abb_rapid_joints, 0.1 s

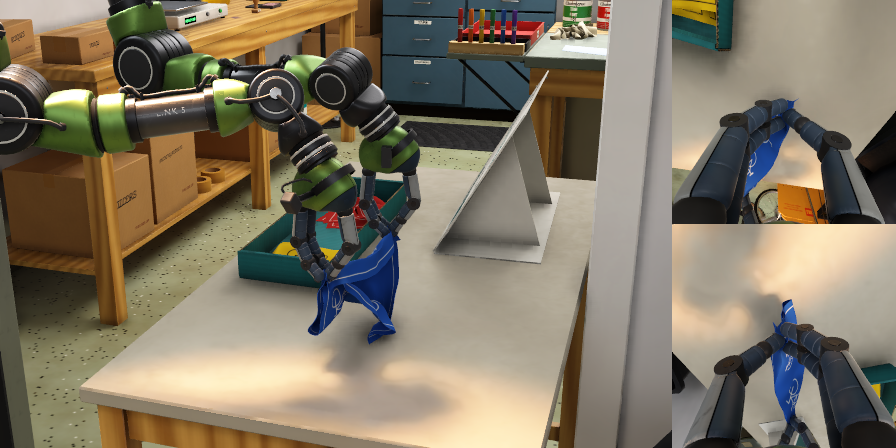R joints -25 16 80 -24 -64 -141, 594 -29 138, 0 0 -100, -98 18 0, 0, tips 0 -8 146, 12 5 147, -12 4 147. L joints -9 15 82 -14 -59 -158, 627 162 139, 0 0 -100, 98 17 0, 0, tips 0 7 147, 12 -4 147, -12 -5 148. Torso joints 770. Base. Camera 1007 -1136 621, -32 89 -34, 94 33 -1
T_ROB_R: MoveAbsJ [-24.7,16.3,79.9,-24.2,-63.7,-140.5], vmax, fine, tool0;
T_ROB_R: g_MoveTo 0.0;
T_ROB_R: Set_thumb [0.0,-7.7,145.6];
T_ROB_R: Set_index [11.5,4.8,147.4];
T_ROB_R: Set_middle [-11.5,4.4,147.2];
T_ROB_L: MoveAbsJ [-8.5,15.1,81.7,-13.7,-58.6,-158.2], vmax, fine, tool0;
T_ROB_L: g_MoveTo 0.0;
T_ROB_L: Set_thumb [0.0,7.0,146.7];
T_ROB_L: Set_index [11.5,-4.3,147.4];
T_ROB_L: Set_middle [-11.5,-5.1,147.7];
Set_torso [770.4];
Set_base [0.0,0.0,0.0];

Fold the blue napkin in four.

T_ROB_R: MoveAbsJ [-22.2,16.5,84.5,-20.2,-66.1,-148.1], vmax, fine, tool0;
T_ROB_R: Set_thumb [0.0,1.4,141.7];
T_ROB_R: Set_index [11.5,-3.3,144.0];
T_ROB_R: Set_middle [-11.5,-1.7,144.3];
T_ROB_L: MoveAbsJ [-10.0,15.8,85.6,-12.8,-63.1,-160.7], vmax, fine, tool0;
T_ROB_L: Set_thumb [0.0,-3.3,142.2];
T_ROB_L: Set_index [11.5,3.3,144.1];
T_ROB_L: Set_middle [-11.5,3.2,144.2];
Set_base [0.0,-0.2,0.0];
